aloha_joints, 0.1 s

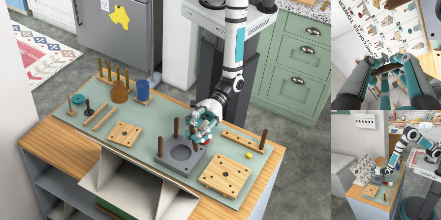R joints -49 48 111 49 -56 -119, 602 391 221, 93 13 -34, -20 96 -20, 17, tips 0 -15 147, 24 -6 146, 11 20 147, -10 8 148, -25 -8 109. Torso joints 878. Base. Camera 1360 1018 1333, -50 -50 -71, -72 69 2
[-0.860, 0.841, 1.936, 0.859, -0.970, -2.075, 0.11, 0.000, -0.015, 0.147, 0.024, -0.006, 0.146, 0.011, 0.020, 0.147, -0.010, 0.008, 0.148, -0.025, -0.008, 0.109, 0.878, 0.000, 0.000, 0.000]

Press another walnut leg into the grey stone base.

[-0.893, 0.922, 1.852, 0.971, -1.088, -2.118, 0.11, 0.000, -0.015, 0.147, 0.022, -0.004, 0.145, 0.011, 0.018, 0.146, -0.010, 0.009, 0.148, -0.026, -0.008, 0.109, 0.878, 0.000, 0.000, 0.000]
